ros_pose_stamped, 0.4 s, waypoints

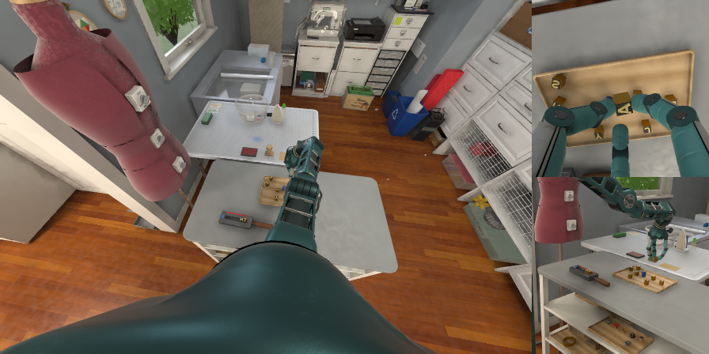R 659 -47 859, -1 1 -100, -64 -77 0, 23, tips 0 -14 153, 19 11 156, -20 12 152. Base. Camera 102 10 1584, 57 8 -82, 14 -99 0
pose: {position: {x: 0.6592, y: -0.0470, z: 0.8590}, orientation: {x: -0.941, y: 0.340, z: 0.004, w: 0.001}}
gripper: {position: 0.0228}
thumb: {thumb_x: 0.0000, thumb_y: -0.0142, thumb_z: 0.1526}
index: {index_x: 0.0186, index_y: 0.0108, index_z: 0.1560}
middle: {middle_x: -0.0204, middle_y: 0.0118, middle_z: 0.1523}
base: {forward: 0.0000, left: 0.0000, turn_left: 0.000}

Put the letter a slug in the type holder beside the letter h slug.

pose: {position: {x: 0.6383, y: -0.0269, z: 0.8627}, orientation: {x: -0.978, y: 0.166, z: -0.096, w: -0.082}}
gripper: {position: 0.0082}
thumb: {thumb_x: 0.0000, thumb_y: -0.0123, thumb_z: 0.1516}
index: {index_x: 0.0143, index_y: 0.0080, index_z: 0.1536}
middle: {middle_x: -0.0205, middle_y: 0.0121, middle_z: 0.1524}
base: {forward: 0.0000, left: 0.0000, turn_left: -0.001}
